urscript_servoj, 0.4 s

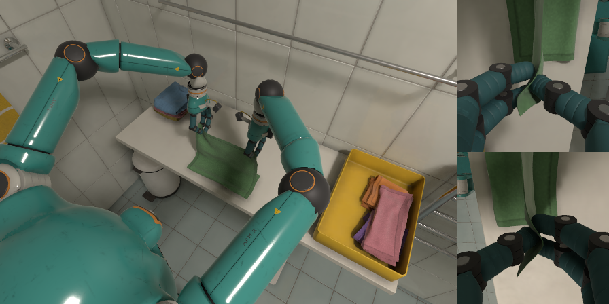R joints 110 38 -86 63 -65 89 -136, 544 -66 993, -17 7 -98, 98 6 -16, 0, tips 0 -4 143, 12 7 145, -12 7 145. L joints 124 47 -115 75 -46 74 -139, 530 136 993, -15 -8 -99, -99 -6 16, 0, tips 0 6 143, 12 -7 145, -12 -6 145. Torso joints 463. Base. Camera 97 -316 1667, 48 37 -79, 59 -81 -2
servoj([1.9195, 0.6574, -1.5088, 1.1073, -1.1420, 1.5593, -2.3699]) # right
rq_move(255) # right
set_thumb([0.000, -0.004, 0.143]) # right
set_index([0.012, 0.007, 0.145]) # right
set_middle([-0.012, 0.007, 0.145]) # right
servoj([2.1625, 0.8285, -2.0087, 1.3151, -0.8076, 1.2962, -2.4234]) # left
rq_move(255) # left
set_thumb([0.000, 0.006, 0.143]) # left
set_index([0.012, -0.007, 0.145]) # left
set_middle([-0.012, -0.006, 0.145]) # left
set_torso([0.463])
set_base([0.000, 0.000, 0.0000])

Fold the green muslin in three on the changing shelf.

servoj([1.8850, 0.5778, -1.5180, 0.9492, -1.1522, 1.5696, -2.4566]) # right
set_thumb([0.000, 0.005, 0.138]) # right
set_index([0.012, 0.000, 0.141]) # right
set_middle([-0.012, -0.001, 0.141]) # right
servoj([2.1078, 0.7648, -2.0250, 1.1902, -0.7819, 1.3093, -2.4903]) # left
rq_move(254) # left
set_thumb([0.000, -0.004, 0.138]) # left
set_index([0.012, 0.001, 0.142]) # left
set_middle([-0.012, 0.003, 0.141]) # left
